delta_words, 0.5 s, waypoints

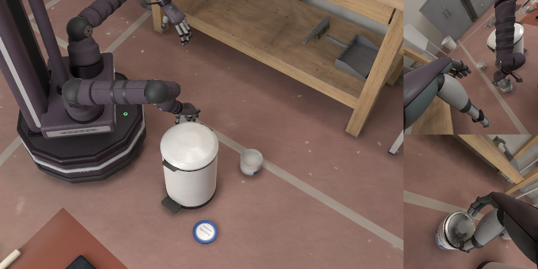R -81 1780 1423, 1 100 0, 84 -1 54, 71, tips 15 -1 140, 24 85 141, 6 84 141, -9 32 70, -22 31 63. L -129 1359 1575, 0 100 0, -74 0 67, 114, tips 15 25 137, 21 -109 141, 4 -109 140, -13 -110 136, -28 -111 118. Camera 1931, 0 80 60, 100 0 0

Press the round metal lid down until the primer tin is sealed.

R down 23 close 2t500501499i500499500m500500499r500500499l500500500 L right 0 tipaway 0t500500500i500500500m500499500
